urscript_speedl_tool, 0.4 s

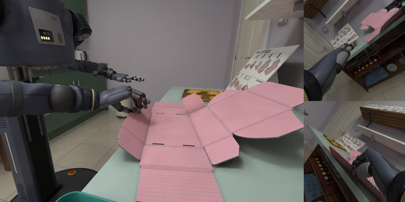R -50 168 483, 61 72 34, 63 -70 35, 0, tips 19 39 123, 20 53 124, 5 48 123, -12 71 121, -27 88 110. L -130 188 871, 48 87 -15, -82 50 28, 30, tips 56 -104 75, 26 -143 97, 4 -154 102, -17 -145 98, -40 -123 85. Base. Camera 1011, 0 27 96, 100 -1 0

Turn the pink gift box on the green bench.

speedl(in_tool([-0.056, 0.003, 0.003, 0.01, 0.39, -0.41]), a=5) # right
rq_move(255) # right
set_thumb([0.000, 0.000, 0.000]) # right
set_index([0.000, 0.000, 0.000]) # right
set_middle([0.000, 0.000, 0.000]) # right
set_ring([0.000, 0.000, 0.000]) # right
set_little([0.000, 0.000, 0.000]) # right
speedl(in_tool([0.000, 0.000, 0.000, 0.00, 0.00, 0.00]), a=5) # left
rq_move(177) # left
set_thumb([0.000, 0.000, 0.000]) # left
set_index([0.000, 0.000, 0.000]) # left
set_middle([0.000, 0.000, 0.000]) # left
set_ring([0.000, 0.000, 0.000]) # left
set_little([0.000, 0.000, 0.000]) # left
set_base([0.000, 0.000, 0.000])
